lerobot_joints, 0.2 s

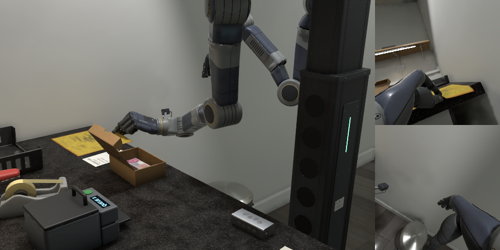R joints -41 16 21 118 -17 -96 11, 440 -95 158, 0 0 -100, 100 0 0, 96, tips 15 -12 123, 21 106 124, 4 106 125, -13 107 122, -28 104 102. L joints -31 13 18 49 -103 -86 137, 497 313 9, 50 71 -50, -1 -58 -82, 0, tips 14 -40 126, 17 -52 126, 6 -44 64, -10 -41 58, -21 -41 52. Torso joints 582. Camera -704 1002 485, 73 -61 -31, -64 -77 0
{"right_j1.pos": -41.0, "right_j2.pos": 15.7, "right_j3.pos": 21.1, "right_j4.pos": 117.9, "right_j5.pos": -16.9, "right_j6.pos": -96.4, "right_j7.pos": 11.3, "right_grip.pos": 100, "right_thumb_x.pos": 15.0, "right_thumb_y.pos": -12.0, "right_thumb_z.pos": 123.1, "right_index_x.pos": 21.1, "right_index_y.pos": 105.6, "right_index_z.pos": 124.2, "right_middle_x.pos": 4.0, "right_middle_y.pos": 106.3, "right_middle_z.pos": 125.3, "right_ring_x.pos": -12.5, "right_ring_y.pos": 106.7, "right_ring_z.pos": 121.6, "right_little_x.pos": -28.1, "right_little_y.pos": 104.4, "right_little_z.pos": 102.2, "left_j1.pos": -31.2, "left_j2.pos": 12.5, "left_j3.pos": 18.0, "left_j4.pos": 48.8, "left_j5.pos": -103.0, "left_j6.pos": -85.6, "left_j7.pos": 136.6, "left_grip.pos": 0, "left_thumb_x.pos": 14.2, "left_thumb_y.pos": -40.3, "left_thumb_z.pos": 125.6, "left_index_x.pos": 16.6, "left_index_y.pos": -51.6, "left_index_z.pos": 125.6, "left_middle_x.pos": 6.4, "left_middle_y.pos": -43.7, "left_middle_z.pos": 64.1, "left_ring_x.pos": -9.5, "left_ring_y.pos": -40.6, "left_ring_z.pos": 57.6, "left_little_x.pos": -21.4, "left_little_y.pos": -40.5, "left_little_z.pos": 52.1, "t1.pos": 582.4}

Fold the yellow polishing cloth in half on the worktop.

{"right_j1.pos": -41.0, "right_j2.pos": 15.7, "right_j3.pos": 21.1, "right_j4.pos": 117.9, "right_j5.pos": -16.9, "right_j6.pos": -96.4, "right_j7.pos": 11.3, "right_grip.pos": 100, "right_thumb_x.pos": 14.9, "right_thumb_y.pos": -12.0, "right_thumb_z.pos": 123.1, "right_index_x.pos": 21.1, "right_index_y.pos": 105.6, "right_index_z.pos": 124.3, "right_middle_x.pos": 3.9, "right_middle_y.pos": 106.3, "right_middle_z.pos": 125.3, "right_ring_x.pos": -12.6, "right_ring_y.pos": 106.7, "right_ring_z.pos": 121.6, "right_little_x.pos": -28.2, "right_little_y.pos": 104.3, "right_little_z.pos": 102.2, "left_j1.pos": -31.4, "left_j2.pos": 12.3, "left_j3.pos": 18.0, "left_j4.pos": 49.5, "left_j5.pos": -102.5, "left_j6.pos": -85.4, "left_j7.pos": 136.6, "left_grip.pos": 0, "left_thumb_x.pos": 16.5, "left_thumb_y.pos": -61.7, "left_thumb_z.pos": 116.7, "left_index_x.pos": 20.5, "left_index_y.pos": -30.5, "left_index_z.pos": 116.7, "left_middle_x.pos": 6.4, "left_middle_y.pos": -44.7, "left_middle_z.pos": 63.0, "left_ring_x.pos": -10.5, "left_ring_y.pos": -41.5, "left_ring_z.pos": 56.7, "left_little_x.pos": -21.1, "left_little_y.pos": -40.6, "left_little_z.pos": 51.9, "t1.pos": 582.4}
